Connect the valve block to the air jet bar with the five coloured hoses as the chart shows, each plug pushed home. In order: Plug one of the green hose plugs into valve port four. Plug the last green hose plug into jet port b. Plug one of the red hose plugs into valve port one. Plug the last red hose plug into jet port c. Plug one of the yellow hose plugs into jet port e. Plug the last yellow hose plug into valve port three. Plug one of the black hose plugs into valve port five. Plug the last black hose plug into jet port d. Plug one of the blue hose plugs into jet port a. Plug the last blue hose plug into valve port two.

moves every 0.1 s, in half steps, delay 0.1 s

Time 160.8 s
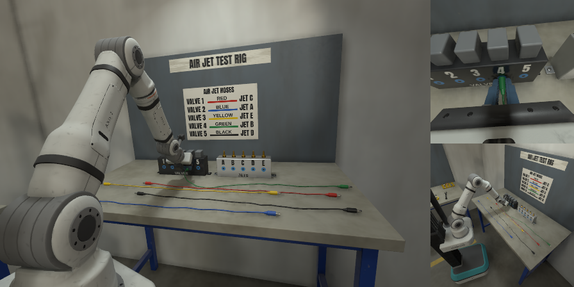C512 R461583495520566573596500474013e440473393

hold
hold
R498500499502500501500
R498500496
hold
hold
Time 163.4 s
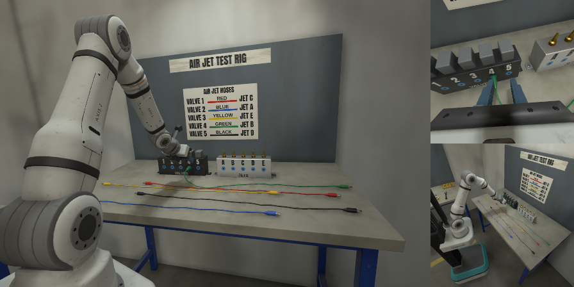C512 R465569484535563569589501454032e436464381

R619478438501540498500
R626488438501536498500
R626492438501534498500
R626492448500532497500
R624492460500530497500
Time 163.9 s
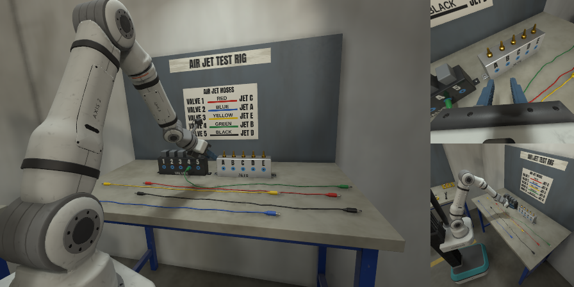C512 R492564469556562555570501428032e443461374

R626492467500528497500
R629494466501528498500
R629500466501528498500
R625506465500528500500
R622506466500528500500
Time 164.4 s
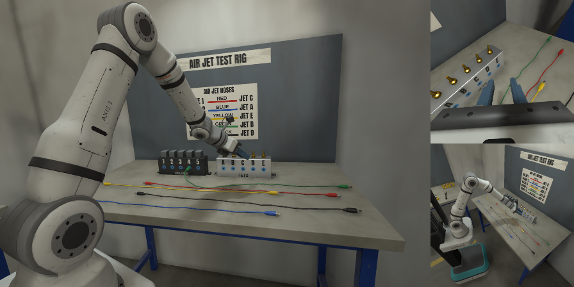C512 R529562457570561537546501411032e455464375

R623506464498528499500
R626506461498528499500
R627506460500528500500
R624508463500528500500
R623510467500528500500
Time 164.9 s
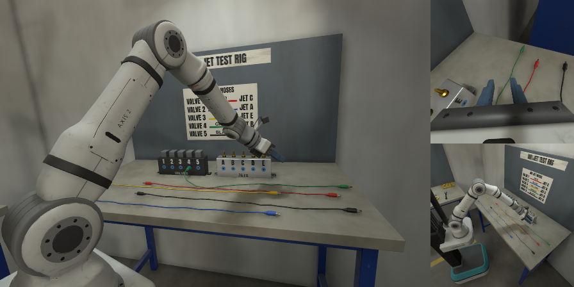C512 R563564447577561517522500402032e470473379

R626512470500528500500
R629512469500530500500
R624520473500530500500
R614528478500530500500
R598534485502526501500
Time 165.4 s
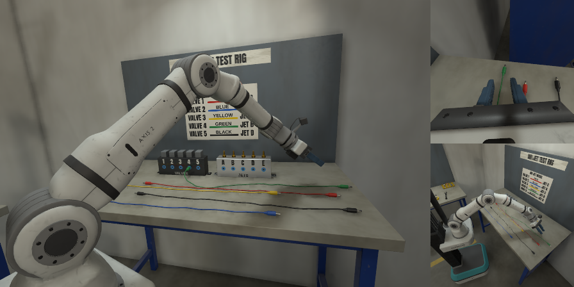C512 R596568439578563496495500400032e489491384

R576534493502522501500
R548530498500516500500
R526524503500510500500
R512512502
hold
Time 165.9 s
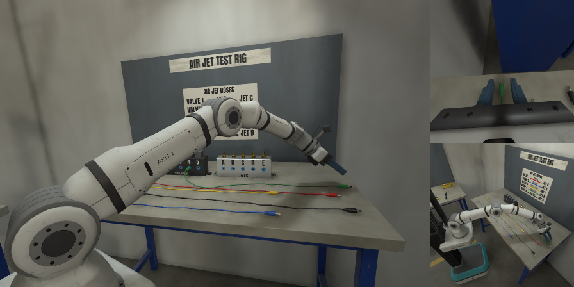C512 R614576437575564482477500403032e501515389

R500500500
hold
R500504500
R502516501500502500500
R504532501500504500500
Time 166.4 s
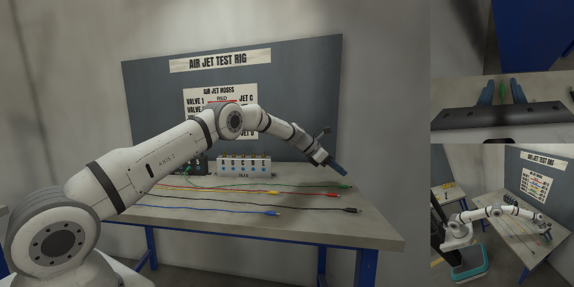C512 R614577437575564482476500403032e502517389

R508550499500506500500
R508556496
R507548498498502499500
R504530501
R500516503500502500500
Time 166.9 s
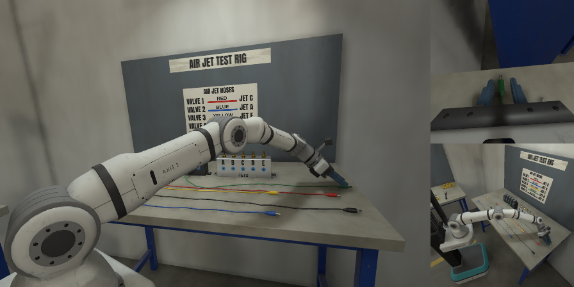C512 R616589436574564479473500404032e504527391

R499508502
hold
hold
R500498500500500500468
hold
hold
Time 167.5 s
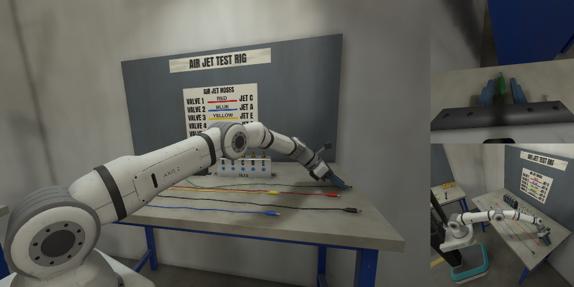C512 R616591437574564478472500404032e504530391

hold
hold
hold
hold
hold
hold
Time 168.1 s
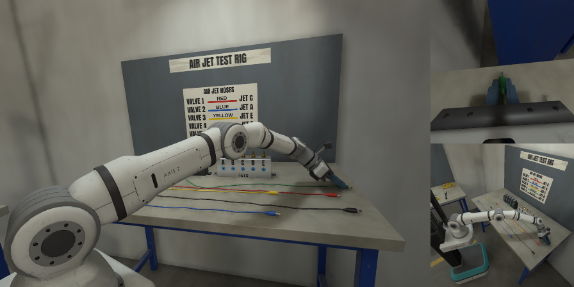C512 R616591437574564478472500404013e504530391

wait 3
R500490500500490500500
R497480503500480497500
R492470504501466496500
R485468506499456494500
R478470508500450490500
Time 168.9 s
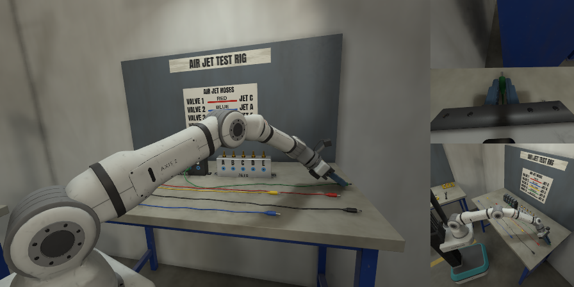C512 R616588438578562489486500401013e503519388

R473476511500448490500
R471486513502454491500
R473488511502460494500
R475494511502466494500
R478494508502472494500
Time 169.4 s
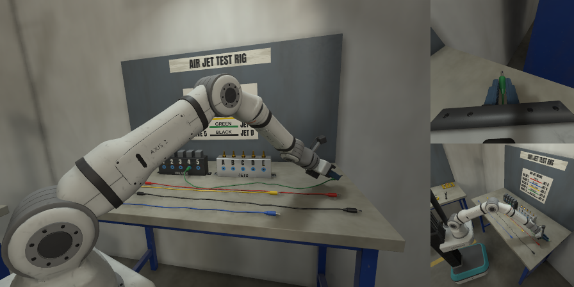C512 R610583440580556521525500403013e499500380

R480496509502476494500
R478494511502476494500
R475496511502476494500
R473496511504474495500
R464494515504470495500
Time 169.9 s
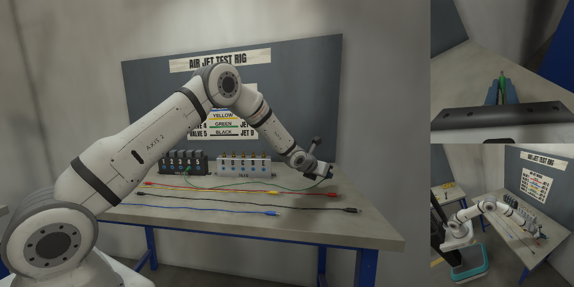C512 R603581443575551543550500413013e499495375

R448496519504462495500
R427496528504456495500
R402496533505454497500
R385494535504452498500
R377496536500456500500
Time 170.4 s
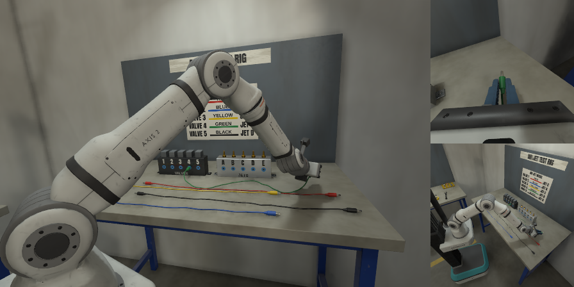C512 R586580449558546568576500435013e497489372

R374500536499464502500
R369502539496470502500
R367504538495474503500
R367504538491480505500
R372502539488484505500
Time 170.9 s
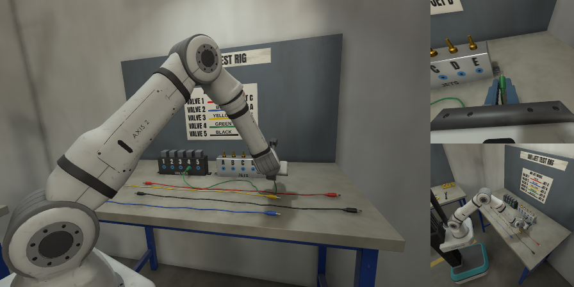C512 R553581458533548581593500462013e487481373

R373500540486486504500
R377502539483490504500
R393506539483492504500
R414510535486494504500
R445510532492498504500
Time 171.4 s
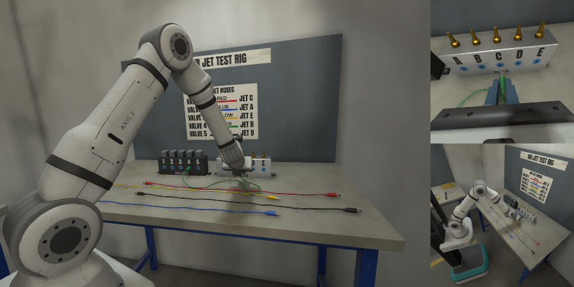C512 R520581469522560577596500472013e471473379

R473506527496500502500
R490502515
hold
hold
hold
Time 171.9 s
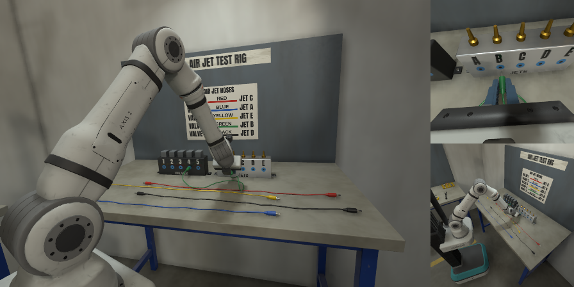C512 R512583474521563575596500473013e467474382

R500500500
R500500500499500502500
R497500503495498503500
R499498507490498502500
R501496508489500501500
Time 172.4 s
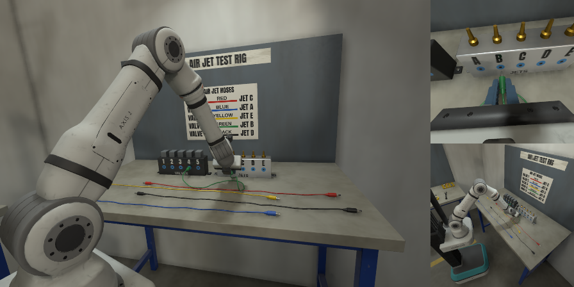C512 R512583474520565574596501474013e467474382

R504496511
R504498511
R504500511
R503500513
R504500514
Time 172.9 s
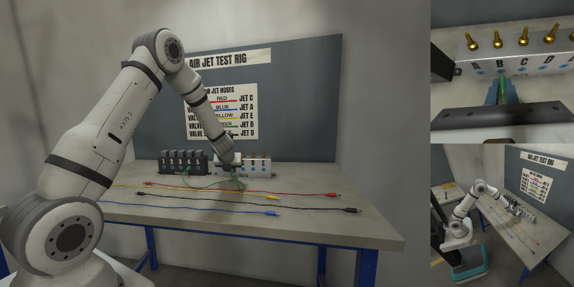C512 R513583477519569570597500474013e467474383

R505502512
R506500515
R506500515
R506500518
R508500519
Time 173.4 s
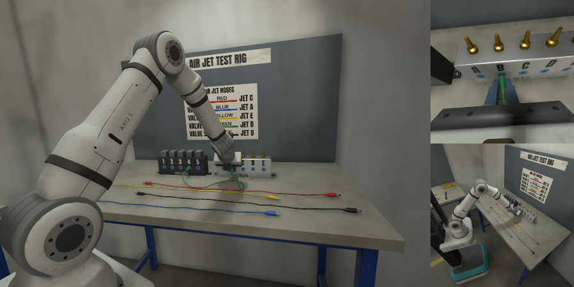C512 R513583479519569570597500474013e467475384

R500502503500500500500
R502500501
R500500500503500500500
hold
hold
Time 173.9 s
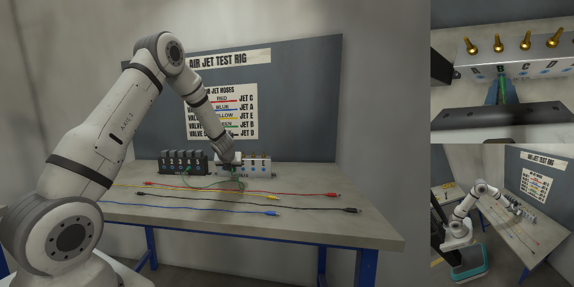C512 R513583479519569570596500474013e467475385

hold
R501498498
R498498496
hold
hold
hold
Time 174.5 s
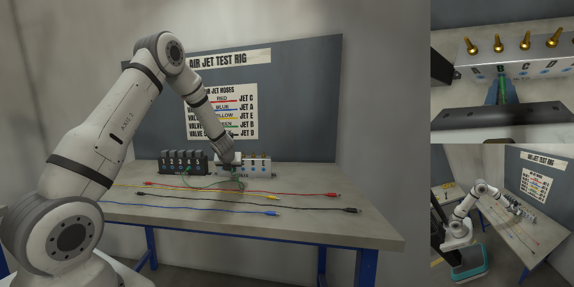C512 R513583479519569570596500474013e467475384

R497498497493498502500
R498498499489500504500
R502498501490500502500
R503498505
R504500508500500500500
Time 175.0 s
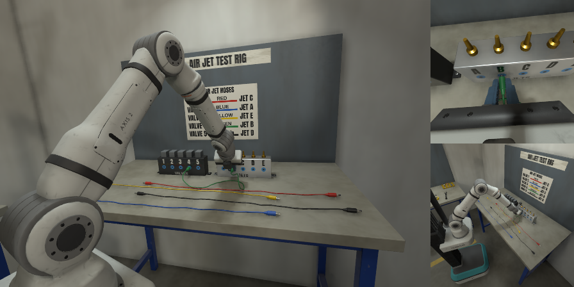C512 R513583479518573566597500474013e466475384

R504500511
R506500515
R506500518
R505498519
R504498517
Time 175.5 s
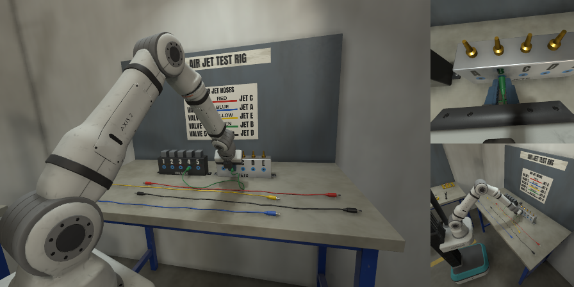C512 R514583480517574565597500474013e467476385

R506498518
R508498522
R508498525
R510498526
R510498526
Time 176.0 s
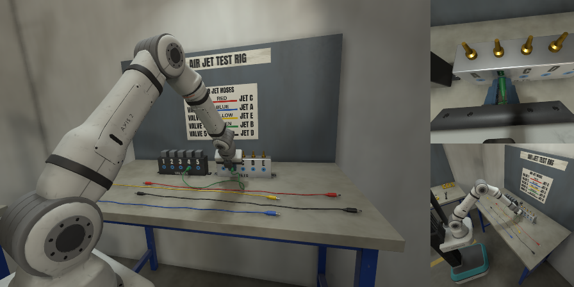C512 R514583481517574565597500474014e467476386

R502500501501500498500
hold
hold
R501500498501500498500
hold
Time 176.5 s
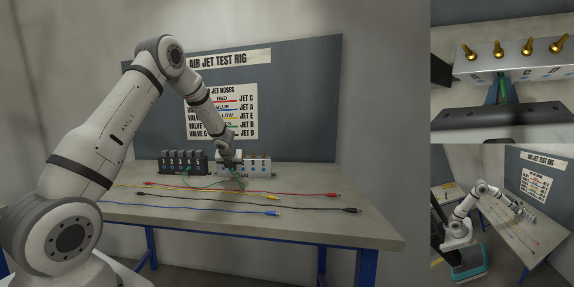C512 R514583482517574565597500474013e467477386

hold
R501498496503502500500
R499498494
hold
hold
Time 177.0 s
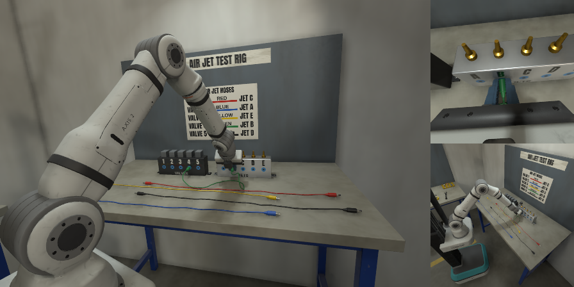C512 R514583482518573566596501474013e467476386

R498498499
hold
hold
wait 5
R500498500500500500514
R500498500500500500511
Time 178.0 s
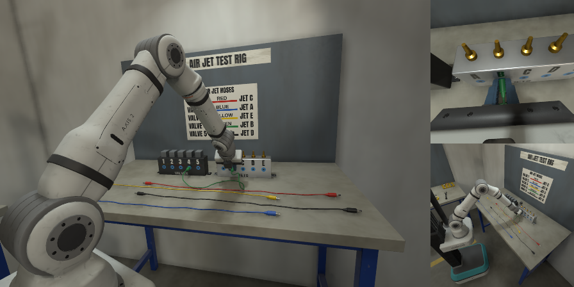C512 R514583482518573566596500473013e467476386

hold
hold
R498500499500500500508
R499486492500498500500
R497466479500494500500
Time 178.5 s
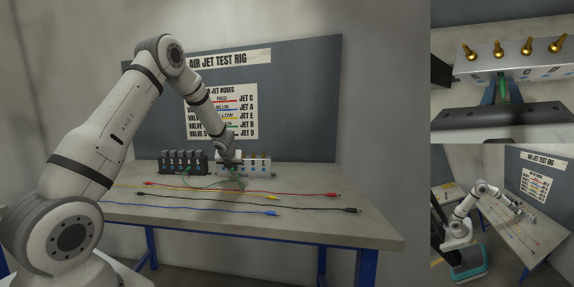C512 R514583482518573566596500473025e467476386

R485444464503480500500
R469428456506464499500
R445430454506452499500
R419442457508446499500
R395462467510444500500
